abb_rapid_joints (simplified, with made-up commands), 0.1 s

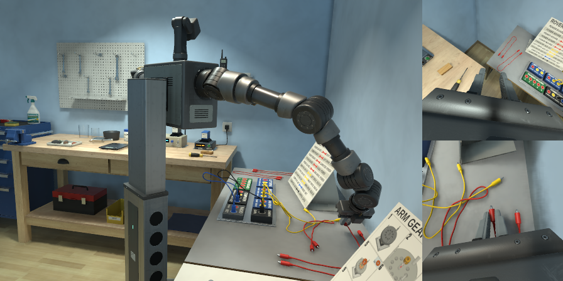R joints 52 75 -122 56 16 49 -118, 379 -653 48, 41 49 -77, 77 -63 1, 11. L joints 124 81 -105 137 -61 -7 -57, 475 364 426, 64 -29 -71, -42 -91 0, 32. Torso joints 875. Base. Camera -671 -1163 513, 61 78 -16, 79 -61 3
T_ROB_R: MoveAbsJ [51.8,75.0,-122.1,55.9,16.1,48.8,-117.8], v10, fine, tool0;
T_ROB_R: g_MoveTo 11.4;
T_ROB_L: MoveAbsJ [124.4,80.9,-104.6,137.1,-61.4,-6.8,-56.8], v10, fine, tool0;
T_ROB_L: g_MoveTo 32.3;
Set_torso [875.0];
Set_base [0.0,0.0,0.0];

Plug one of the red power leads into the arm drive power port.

T_ROB_R: MoveAbsJ [64.2,83.0,-120.6,68.7,-5.8,45.4,-130.4], v600, fine, tool0;
T_ROB_R: g_MoveTo 0.2;
T_ROB_L: MoveAbsJ [124.2,80.6,-104.6,137.1,-61.3,-6.9,-56.6], v20, fine, tool0;
Set_base [-0.2,0.0,0.0];
